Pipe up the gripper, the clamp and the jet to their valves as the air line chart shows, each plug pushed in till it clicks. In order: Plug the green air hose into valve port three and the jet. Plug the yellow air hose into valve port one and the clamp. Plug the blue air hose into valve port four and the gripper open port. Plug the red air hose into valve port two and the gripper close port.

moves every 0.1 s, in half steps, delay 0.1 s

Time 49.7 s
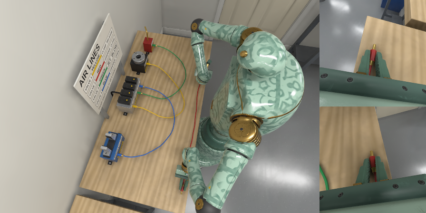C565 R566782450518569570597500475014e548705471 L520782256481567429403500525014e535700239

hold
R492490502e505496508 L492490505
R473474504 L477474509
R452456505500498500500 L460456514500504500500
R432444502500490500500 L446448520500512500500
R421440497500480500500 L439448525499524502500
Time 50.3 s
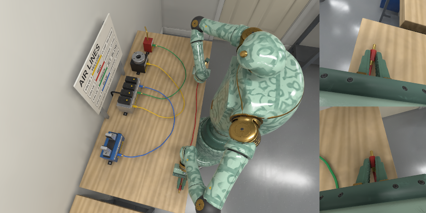C565 R559776451517569570597500477014e547697473 L514776259480568429404500527014e535697239

R419444493500470500500e484454492 L440454526499532502500
R420450487502466501500e484466487 L443458525499536502500
R421456482502462501500 L445460526499536502500
R420460477500462500500 L446464529500536500500
R420462472500462500500 L445466534500536500500
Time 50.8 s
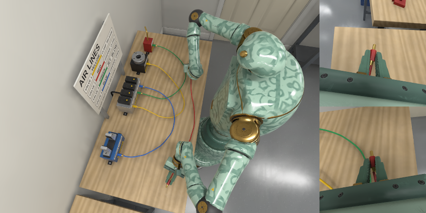C565 R538762448496569572600500505014e543688470 L498765266460567437416500554014e535694238

R421466468502462501500 L444466535499536502500
R421468463502462501500 L446468536499536502500
R422472459500462500500 L447470537502536501500
R424476456500460500500e494508491 L448472540502536501500
R425480454499460502500 L447474545499538502500
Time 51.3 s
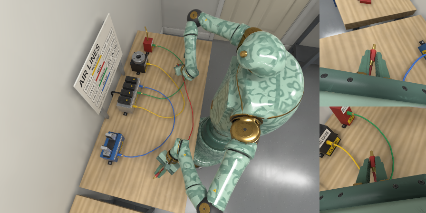C565 R517754438473569567592499538014e540687466 L484757275443568453437500577014e535691237

R427482448499462502500 L448476547499538502500
R427486443500462500500 L450480548500536500500e491490503
R429492440500460500500 L449484550502536501500e486486507
R430496438499460502500 L450490551502536501500e485490509
R433500438499460502500 L454494553500536500500e487500509
